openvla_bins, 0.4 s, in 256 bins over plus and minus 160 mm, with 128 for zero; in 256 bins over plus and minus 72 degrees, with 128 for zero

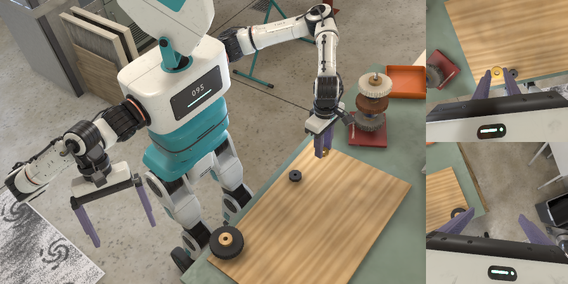R -213 213 991, 25 86 45, -94 33 -11, 128. L 350 25 1310, 16 67 73, -72 58 -38, 35. Camera 1166, -15 -67 -72

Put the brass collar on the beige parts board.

128 128 128 128 128 128 255 105 183 141 128 128 128 57
